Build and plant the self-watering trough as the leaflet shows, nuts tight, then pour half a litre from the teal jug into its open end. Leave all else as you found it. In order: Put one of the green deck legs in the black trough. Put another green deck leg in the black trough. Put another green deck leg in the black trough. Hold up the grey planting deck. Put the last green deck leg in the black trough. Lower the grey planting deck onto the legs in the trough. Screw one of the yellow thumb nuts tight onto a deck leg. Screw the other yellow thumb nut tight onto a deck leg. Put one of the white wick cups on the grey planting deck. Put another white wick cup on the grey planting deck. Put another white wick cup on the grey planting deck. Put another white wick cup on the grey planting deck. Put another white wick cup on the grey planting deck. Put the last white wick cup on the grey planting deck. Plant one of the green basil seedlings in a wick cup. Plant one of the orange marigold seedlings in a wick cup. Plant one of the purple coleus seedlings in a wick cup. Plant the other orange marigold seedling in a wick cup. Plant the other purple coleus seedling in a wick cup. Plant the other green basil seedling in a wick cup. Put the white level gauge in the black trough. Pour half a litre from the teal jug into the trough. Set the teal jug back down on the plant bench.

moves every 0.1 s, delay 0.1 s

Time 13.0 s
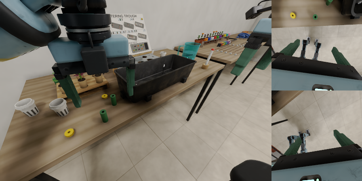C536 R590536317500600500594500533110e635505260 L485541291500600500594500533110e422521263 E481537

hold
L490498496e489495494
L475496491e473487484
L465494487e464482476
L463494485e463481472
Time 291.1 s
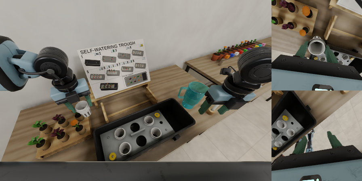C545 R579588301500600501600500500069e642539256 L448592308500600500587500550056e380523273 E500546

L547504484e535491527
L548503485500501499500
L548503485500502499500
L547504484500502500500e543494523
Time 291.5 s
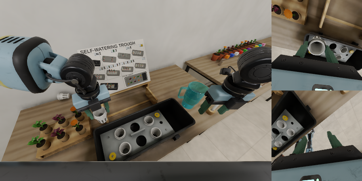C545 R579588301500600501600500500069e642539256 L468594301500600500588500548056e395520285 E500546

L546502484500502500500
L546500485
L547503485500501499500e547497515
L547505485500502499500
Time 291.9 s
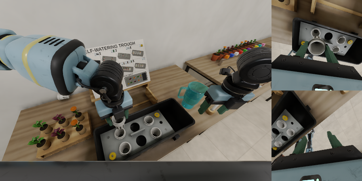C545 R579589301500600500600500500069e642539257 L488595295499600500589501546056e414518295 E500546

L543511486
L538517488
L525526491
L512530495
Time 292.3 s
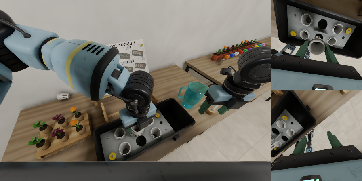C545 R579588301500600501600500500069e641539256 L506599288500600500590500544056e434520299 E500546

L504529498e511514504
L501525499
L500520500500501500500
L499516501
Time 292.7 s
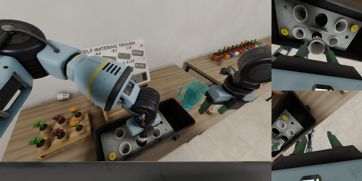C545 R579588301500600501600500500069e642539256 L510611287500600500590500544056e441526301 E500546

L499508501
hold
hold
hold
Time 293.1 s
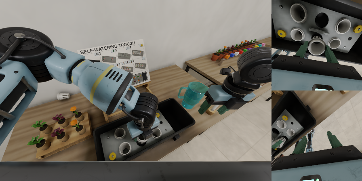C545 R579588301500600501600500500069e642539256 L510616287500600500590500544056e441529302 E500546

hold
L500500500
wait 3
L501509500
L501518500
L500522500
L500522500
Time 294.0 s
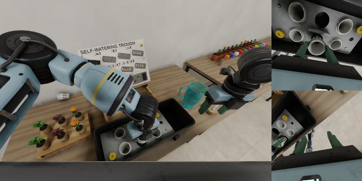C545 R579588301500600501600500500069e642539256 L510619287500600500590500544056e442531303 E500546

L500521500
L500519499
L500515500e505506500
L501511500
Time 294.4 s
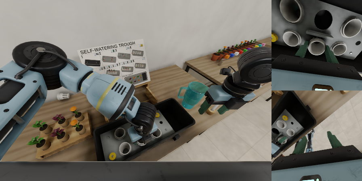C545 R579588301500600501600500500069e642539256 L510628287500600500590500544056e444537303 E500546

L501505500
hold
hold
hold
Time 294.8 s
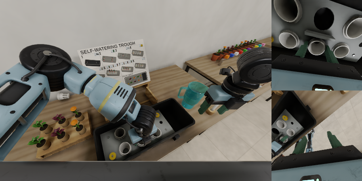C545 R579588301500600501600500500069e642539256 L510631287500600500590500544056e445538303 E500546

L500500500500499500515
L500500500500499500511
hold
hold
hold
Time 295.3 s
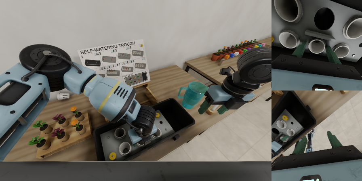C545 R579588301500600501600500500069e642539256 L510631287500600500590500544067e445538303 E500546

hold
L500492500
L500484500500500500504
L499477500
L499475499
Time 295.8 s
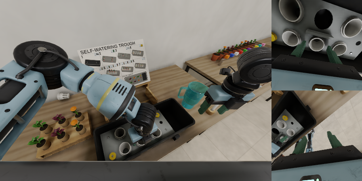C545 R579588301500600501600500500069e642539256 L510627287500600500590500544071e444536303 E500546

L500476500
L500480500
L500484500
L500488500500501500503
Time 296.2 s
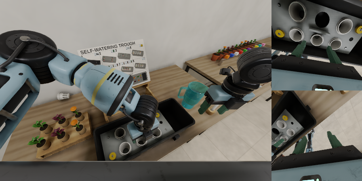C545 R579588301500600501600500500069e642539256 L510617287500600500590500544071e442530302 E500546

L500493500
L500498500500500500495
L500500500
hold
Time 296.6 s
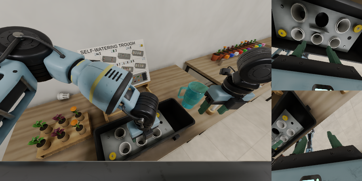C545 R579588301500600501600500500069e642539256 L510615287500600500590500544069e441528302 E500546

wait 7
L500491500
L498481501500500500504
L490475505501500500500
L479475509e476481494
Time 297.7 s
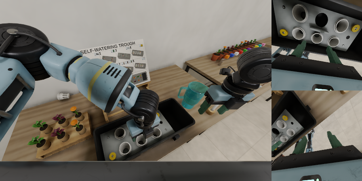C545 R579588301500600501600500500069e642539256 L510611287500600500590500544073e440526301 E500546

L466481513502500501500
L455489517502501501500
L449494519503501502500
L447497519503501502504
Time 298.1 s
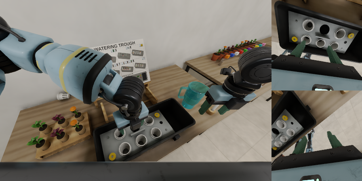C545 R579588301500600501600500500069e642539256 L496602292500600503590499543073e425520298 E500546

L448496519503501502500e451496480
L448494519503501502500
L448493518
L447496518502500502500
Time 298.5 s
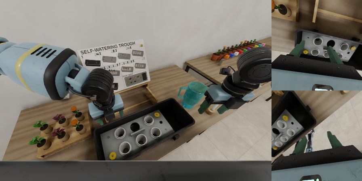C545 R579589302500600501600500500069e642539257 L474601301497600508591499542077e403519290 E500546

L448495520503500502500e459502471
L449495520503501502505
L450495520503501502500
L449494520504501502500
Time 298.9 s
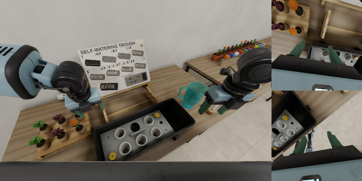C545 R579588301500600500600500500069e642539256 L451598308496599511591500541078e385521277 E500546

L448496520503500502500e473508469
L449497520503500502500
L449498521503501502500
L450503522503502503500
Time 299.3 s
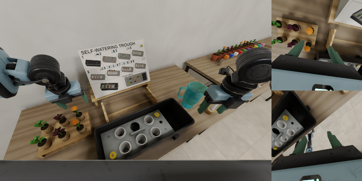C545 R579589303500600501600500500069e642539257 L429597319494599516592499540082e372526265 E500546

L452503527505503505503
L455507530505504506500e493513493
L456512532505504507496
L458515534505505508500
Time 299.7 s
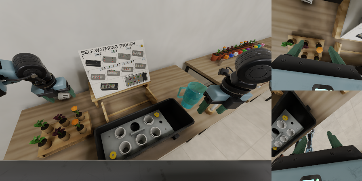C545 R579589302500600501600500500069e642539257 L408599329489597521593503536085e367532258 E500546

L459514536506505508500
L460516536506505508500
L461518536506505508500
L463520536506505508500
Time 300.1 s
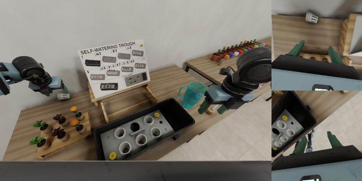C545 R579589302500600501600500500069e642539257 L390605343480593529595511530081e368535260 E500546

L467524533505504506500e507515515
L473527530504503504500
L481530524503502503500
L488529521
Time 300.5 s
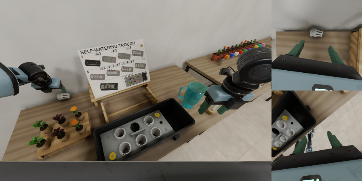C545 R579589301500600500600500500069e642539256 L375615356474590536595518525081e371540266 E500546

L492527515
L494523512
L496518509
L497514506
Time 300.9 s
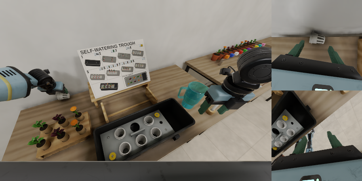C545 R579588301500600501600500500069e642539256 L370627363473589538595519524081e375546273 E500546

L499508503
hold
hold
hold
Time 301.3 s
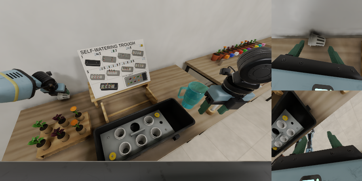C545 R579588301500600501600500500069e642539256 L369631365473588538595519524081e377548275 E500546

hold
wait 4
L497507504
L495515508500500500503
L494520510
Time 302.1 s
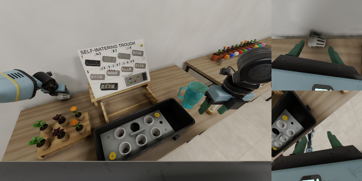C545 R579588301500600501600500500069e642539257 L369633366473588538595519525082e378549276 E500546

L495520511500500500495
L495518509
L495516507
L496513506
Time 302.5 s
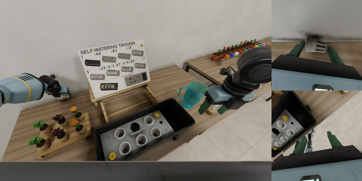C545 R579588301500600501600500500069e642539256 L366641370473589538595519525079e383556280 E500546

L498510504
L498505502
hold
hold
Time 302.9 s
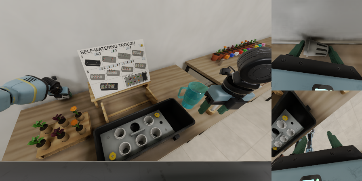C545 R579588301500600501600500500069e642539256 L365644371473588538595519525079e386560282 E500546

hold
L500501500500500500496
hold
L500500500500500500496
hold
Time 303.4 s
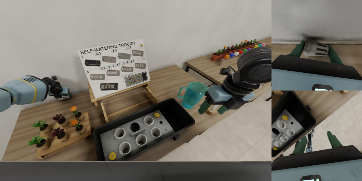C545 R579588301500600501600500500069e642539256 L365644371473588538595519525071e386560283 E500546

L500500500500500500496
hold
L500500500500500500496
hold
L500500500500500500496
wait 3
L502494497500500500505
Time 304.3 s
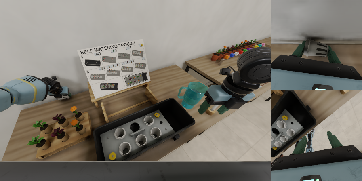C545 R579588301500600501600500500069e642539256 L365644371473588538595519525067e386560283 E500546

L504487494
L504484493
L503487494
L502493497
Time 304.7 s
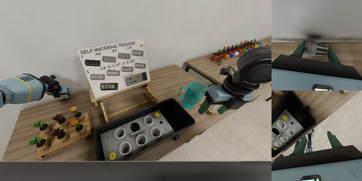C545 R579588301500600501600500500069e642539256 L367640370473588538595519525067e383556280 E500546

hold
hold
L500500500
hold
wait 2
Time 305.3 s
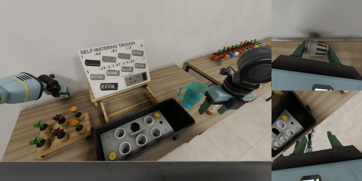C545 R579588301500600501600500500069e642539256 L367638369473588538595519524067e382554279 E500546

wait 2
L497500493499496499500
L493500486498491498500
L491499480497488498500e494492494
L491499477496486497500
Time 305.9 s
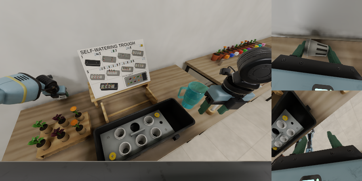C545 R579588301500600501600500500069e642539256 L365638365471590534593518532067e380554278 E500546

L491499476495485497500
L489501475495485497500
L490500476496485496500
L490500475496484496500
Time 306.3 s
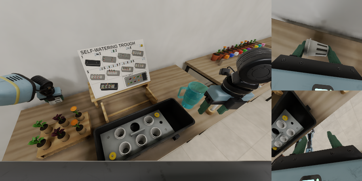C545 R579589302500600500600500500069e642539257 L361638355469593522585516551067e377551275 E500546

L490499475495484497500
L491499475495485497500
L492498476496485497500
L491498476496484497500
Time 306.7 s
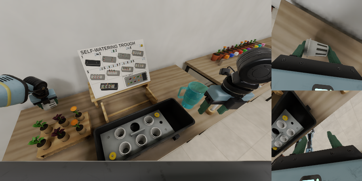C545 R579589302500600501600500500069e642539257 L357638344470595508572516568067e374550271 E500546

L491499475495484496500
L491500475495485496500
L492502476496486497500
L493505479497487498500
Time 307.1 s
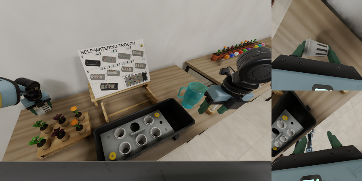C545 R579589302500600501600500500069e642539257 L353638333475597496555518582067e371550267 E500546

L495511486497491498500
L497516493
L499515498500499500500
L500510500
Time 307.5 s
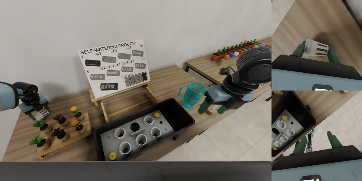C545 R579589302500600501600500500069e642539257 L351643328478597490546519587067e370552266 E500546

L500505500
hold
hold
L500500500500500500514
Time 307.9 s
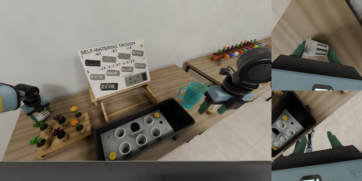C545 R579589302500600501600500500069e642539257 L351645328478597491546519587067e371553266 E500546

L500500500500500500512
hold
hold
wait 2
L500490500
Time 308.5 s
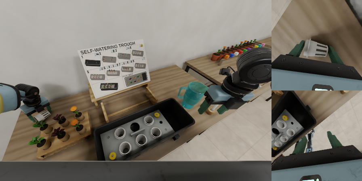C545 R579589302500600501600500500069e642539257 L351645328478597491546519587079e371553266 E500546

L500479501e497488496
L500470501
L500468500500499499500
L499470498501495496500
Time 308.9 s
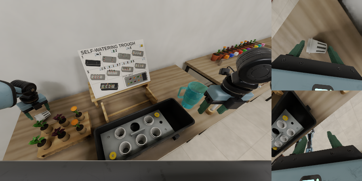C545 R579589302500600501600500500069e642539257 L351637329478597491546519587079e369550265 E500546

L499474496503492493500
L499485493504489490500
L499496492505487489500
L498501492505486489500
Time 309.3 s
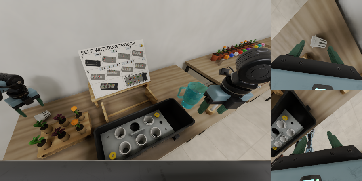C545 R579589302500600501600500500069e641539257 L351627327488599493538511592079e366546259 E500546

L499501493505487488500
L499501493505487488500
L498501493505487488503
L498501494506486489500
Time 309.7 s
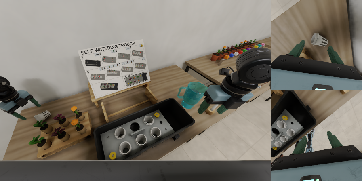C545 R579589302500600501600500500069e642539257 L351627324506600500519499598079e363548252 E500546

L498501493506486489500
L499501493505487488496
L499501493505487488500
L498501494506487489500
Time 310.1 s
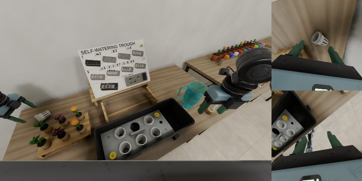C545 R579589302500600501600500500069e642539257 L350628321522597511498489599078e361549246 E500546

L498500494506487489500
L498499494505487488500
L498500494505487488500
L497500494505487488503
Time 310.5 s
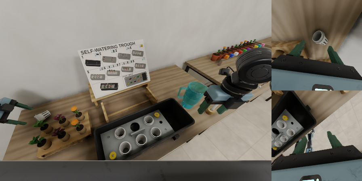C545 R579589302500600501600500500069e642539257 L349628318534591524476484596078e359550239 E500546

L497500494505486488500
L497499494506486489500
L497499494506487489495
L496499494505487489500
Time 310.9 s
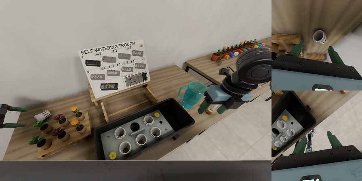C545 R579589302500600501600500500069e642539257 L348628316543582539455482587081e358551233 E500546

L496500495505487488500
L496500494506487488500
L495499494505487489500
L495499493505486489500
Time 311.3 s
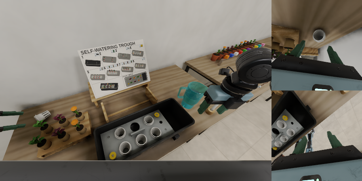C545 R579589302500600501600500500069e642539257 L346627313547570554436485575076e357551227 E500546

L496498494506486488500
L496499494506487488500
L496499495505488489500
L497503498504489490500
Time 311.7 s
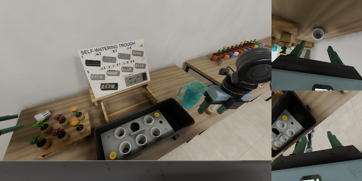C545 R579589302500600501600500500069e641539257 L344627311545557568420492560076e357550223 E500546

L499509501504490491500
L502516505503493495500
L505519510501497498500
L505516510
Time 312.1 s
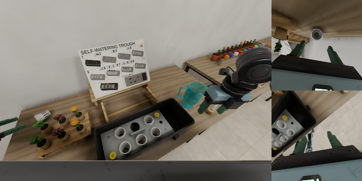C545 R579589302500600501600500500069e642539257 L344630311541548578412499547076e357552225 E500546

L504512508
L502507504
hold
hold
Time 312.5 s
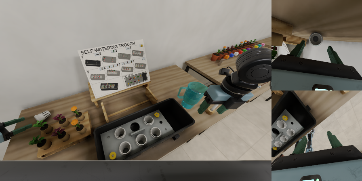C545 R579589302500600501600500500069e641539257 L345636314541548578412500547076e358555230 E500546

hold
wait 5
L503504505501498499503
L507508510502497499497
L511511513502498499500
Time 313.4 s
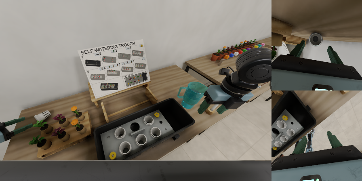C545 R579589302500600501600500500069e641539257 L345636314541547578411500547077e358555231 E500546

L511511514502498499495
L509510514
L507508513
L505506510
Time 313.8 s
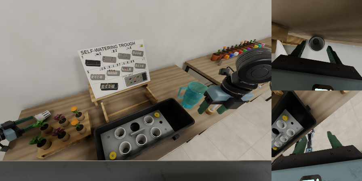C545 R579589302500600501600500500069e641539257 L350641321539544581410500543072e359558235 E500546

L504504507
L502502504
hold
hold
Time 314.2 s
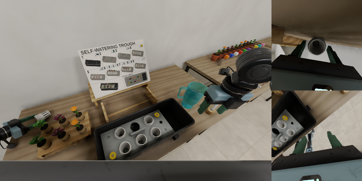C545 R579589302500600501600500500069e641539257 L352643324539544581410500543072e360560238 E500546

hold
L500500500500500500460
L500500500500500500460
L500500500500500500460
L500500500500500500490
